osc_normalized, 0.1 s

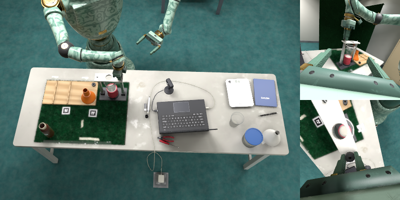R 538 -35 262, -2 -1 -100, -79 61 1, 26. L 409 196 255, 37 -93 2, -93 -37 1, 110. Base. Camera 1413 -251 1801, -38 18 -91, 44 90 0

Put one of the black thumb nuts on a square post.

[-0.003, -0.001, -0.008, 0.000, 0.000, -0.052, 0.70, 0.000, 0.000, 0.000, 0.000, 0.000, 0.000, -1.00, 0.000, 0.000, 0.000]
